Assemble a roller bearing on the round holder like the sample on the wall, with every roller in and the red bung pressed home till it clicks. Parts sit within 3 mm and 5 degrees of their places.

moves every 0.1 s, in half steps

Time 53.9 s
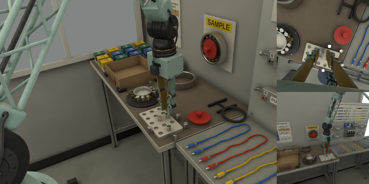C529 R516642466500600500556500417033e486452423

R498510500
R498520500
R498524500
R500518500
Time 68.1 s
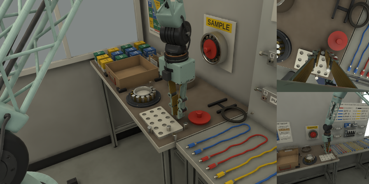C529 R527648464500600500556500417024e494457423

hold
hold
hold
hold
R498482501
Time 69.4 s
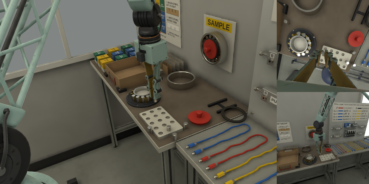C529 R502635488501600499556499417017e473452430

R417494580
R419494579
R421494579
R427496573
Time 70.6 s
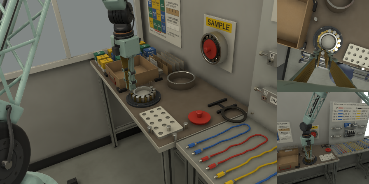C529 R477636512500600500556500417017e456457444

R500510498
R499520498
R500526500
R500522500
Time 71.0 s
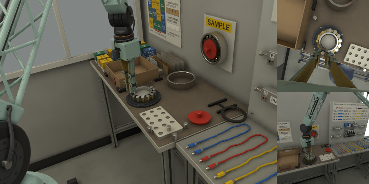C529 R477640512500600500556500417017e456459446

R500516500
R500510500500500500510
hold
R500502500
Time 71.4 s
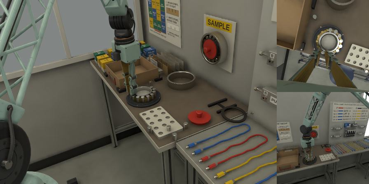C529 R477642512500600500556500417026e457461447

hold
hold
hold
R501486494
R504476483
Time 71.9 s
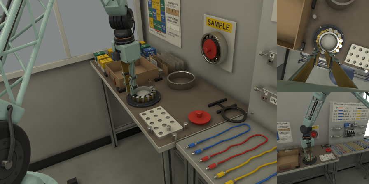C529 R477642512500600500556500417027e456460446

R514478452
R523492421500500500503
R528500404
R530500396
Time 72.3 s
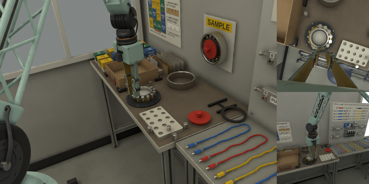C529 R481638497500600501556501417030e460453438

R530502396
R530502396
R530502396
R529504398496500499503
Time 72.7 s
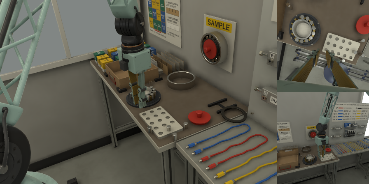C529 R488639475500600502556502417030e467447428

R529504398
R527502399
R525504407
R520506425
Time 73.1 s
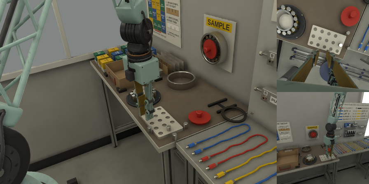C529 R494639454500600502556502417033e474443419

R514514452
R506518477
R501516494
R500508498
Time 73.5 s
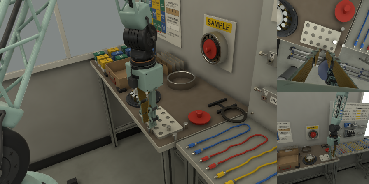C529 R496642447500600501556501417033e478445419

R500502500
hold
hold
R500510500
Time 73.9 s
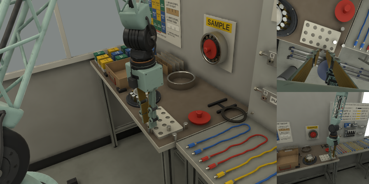C529 R496643447500600500556500417033e478445419

R500522502
R500524502
R500518500
R500508500
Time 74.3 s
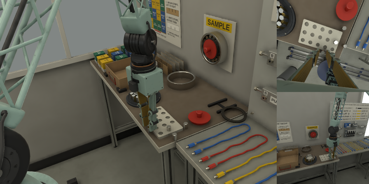C529 R496647448500600500556500417033e480448422

R500504500
hold
R500500500500500500476
hold
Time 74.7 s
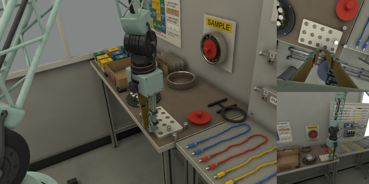C529 R496647448500600500556500417033e480448423

hold
hold
hold
hold
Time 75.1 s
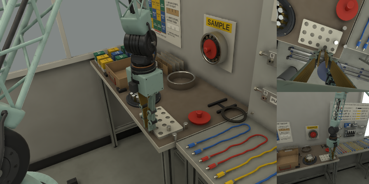C529 R496647448500600500556500417017e480449423

hold
hold
R500486500
R499470506
R493452529
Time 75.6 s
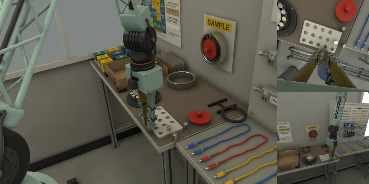C529 R496643449500600501556500417017e478446421

R486446556
R479460579
R477482595
R474496605
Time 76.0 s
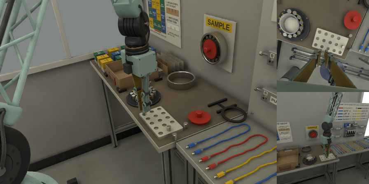C529 R491636466501600499556498417017e469443422

R472496604
R472494604
R474494605
R475494603
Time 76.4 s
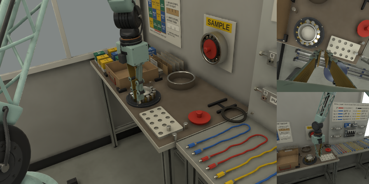C529 R485635488501600498556498417017e463448432

R473494602
R472496604
R473494602504500501500
R476496591
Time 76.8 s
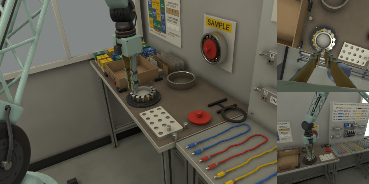C529 R480634507500600498556498417017e457455441

R482498574
R488508549
R494514525
R498514508
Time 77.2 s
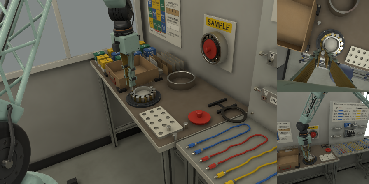C529 R477635519500600499556499417017e455460446

R500508500
hold
hold
hold
R502510500
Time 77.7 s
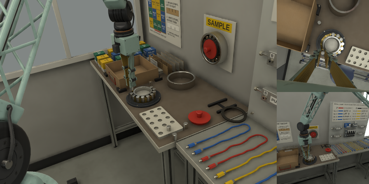C529 R477636518500600500556500417017e455460446

R502520500
R500526500
R500522500
R500516500
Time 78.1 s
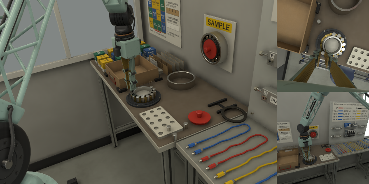C529 R477640518500600500556500417017e456463449

R500510500500500500510
R500504500
hold
hold
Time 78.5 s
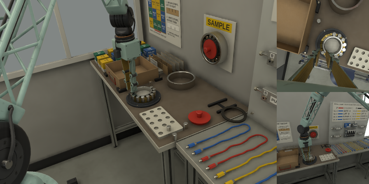C529 R477642519500600500556500417027e456464449

hold
hold
R503486495
R509474482
R524476452
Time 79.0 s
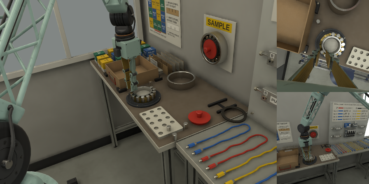C529 R477640518500600500556500417027e456461447

R539490423500500500503
R546500404
R549500401
R549500399
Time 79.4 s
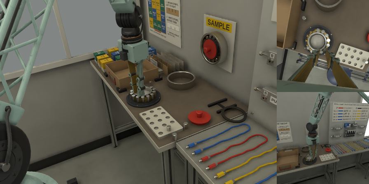C529 R487638499500600501556501417030e463454438

R549500399
R549500399
R551502401
R551502401
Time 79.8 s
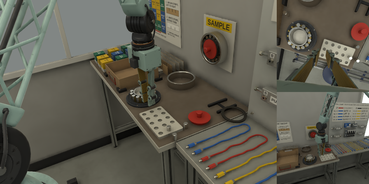C529 R497638480500600502556501417030e473449428

R549500401496500499503
R549502401
R549502401
R545502410
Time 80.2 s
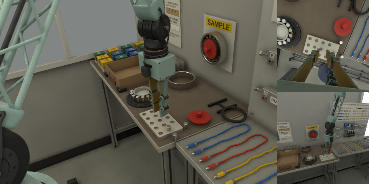C529 R509638456500600502556502417033e482445417

R537504425
R524512452
R514518477
R504516493
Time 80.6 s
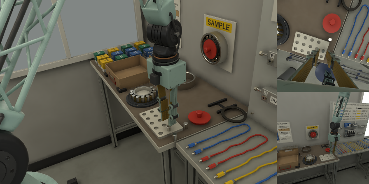C529 R515640445499600501556501417033e489445412

R500510498
hold
hold
hold
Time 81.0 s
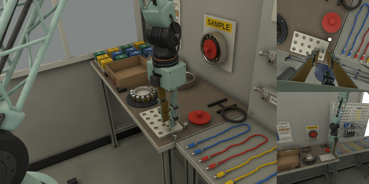C529 R515642445500600500556500417033e489446413

R500510502
R500520502
R500524500
R500518500
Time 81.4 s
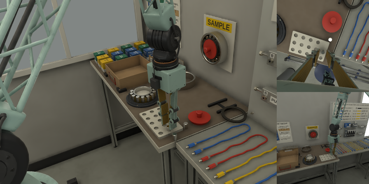C529 R515645445500600500556500417033e491449415

R500510500
R500504500
hold
R500500500500500500476
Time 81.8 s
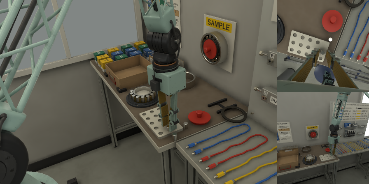C529 R515646445500600500556500417033e491450416

hold
hold
hold
hold
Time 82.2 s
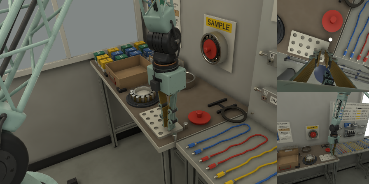C529 R515646445500600500556500417017e491450416

hold
hold
hold
R500484500
R499468506
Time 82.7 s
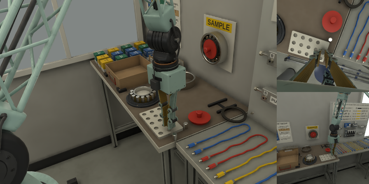C529 R515646445500600500556500417017e491449415

R493452527
R489450553
R484464581
R481486596
